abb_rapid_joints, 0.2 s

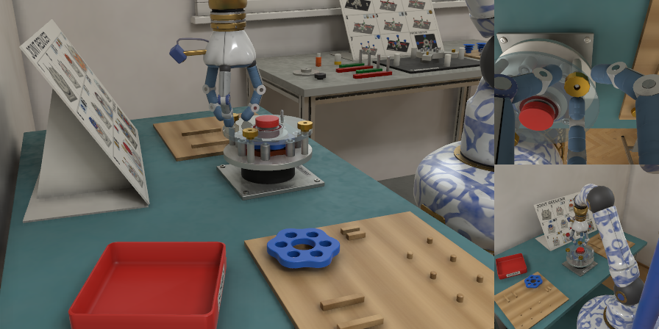R joints 2 28 -30 95 15 62 83, 490 -197 111, 0 0 -100, -50 -87 0, 34, tips 0 -25 147, 22 12 146, -22 13 146. Torso joints 461. Base. Camera 758 666 361, -30 -88 -36, -94 33 -3
MoveAbsJ [1.8,27.5,-30.4,95.1,15.4,61.5,83.2], vmax, fine, tool0;
g_MoveTo 34.2;
Set_thumb [0.0,-25.0,146.6];
Set_index [21.9,12.2,146.3];
Set_middle [-21.6,13.0,146.1];
Set_torso [461.1];
Set_base [0.0,0.0,0.0];

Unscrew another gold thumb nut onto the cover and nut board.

MoveAbsJ [-2.5,28.9,-36.5,95.2,19.0,62.2,108.9], vmax, fine, tool0;
g_MoveTo 34.3;
Set_thumb [0.0,-25.2,146.0];
Set_index [21.2,12.4,146.2];
Set_middle [-21.4,12.9,146.2];
